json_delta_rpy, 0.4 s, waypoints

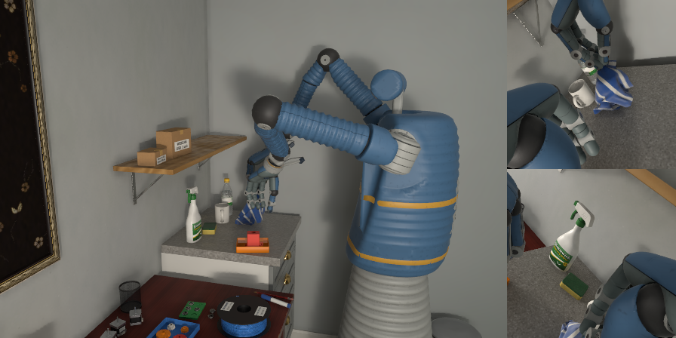R 657 -310 1100, 1 1 -100, 92 39 1, 0, tips 28 72 195, 37 86 198, 7 87 198, -22 85 194. L 569 -79 1066, 0 0 -100, -77 64 1, 41, tips 27 -41 198, 37 -108 199, 7 -108 199, -22 -109 194. Camera 129 1709 1637, 26 -94 -21, -96 -27 0

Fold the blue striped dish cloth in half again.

{"right": {"position": {"x": -37.3, "y": -10.0, "z": 2.6}, "rotation": {"roll": -0.5, "pitch": 0.4, "yaw": -11.9}, "thumb": {"thumb_x": 1.4, "thumb_y": 13.9, "thumb_z": -5.6}, "index": {"index_x": -1.0, "index_y": -9.3, "index_z": -3.6}, "middle": {"middle_x": 0.4, "middle_y": -4.4, "middle_z": -2.1}, "ring": {"ring_x": 0.0, "ring_y": -0.1, "ring_z": 0.0}}, "left": {"position": {"x": -0.5, "y": 0.4, "z": 0.4}, "rotation": {"roll": 0.0, "pitch": -0.1, "yaw": 0.0}, "grip": 0.26, "thumb": {"thumb_x": 0.1, "thumb_y": -0.7, "thumb_z": -0.1}, "ring": {"ring_x": -0.2, "ring_y": -0.2, "ring_z": 0.0}}}
